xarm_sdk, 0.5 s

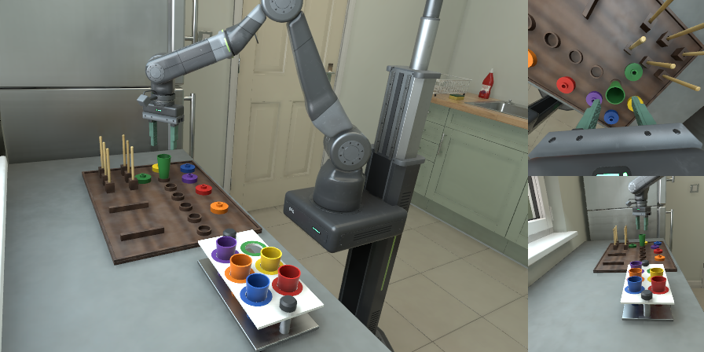R 505 -307 128, 0 0 -100, 67 -74 0, 56. Base. Camera 836 800 523, -49 -78 -39, -86 50 9
arm.set_servo_cartesian([505.4, -306.6, 128.4, -179.8, 0.1, 41.9])
arm.set_gripper_position(430)
base.move(0.0, 0.0, 0.0)

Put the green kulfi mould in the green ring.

arm.set_servo_cartesian([505.4, -304.9, 122.1, -179.9, 0.2, 41.9])
base.move(0.1, -0.1, 0.0)
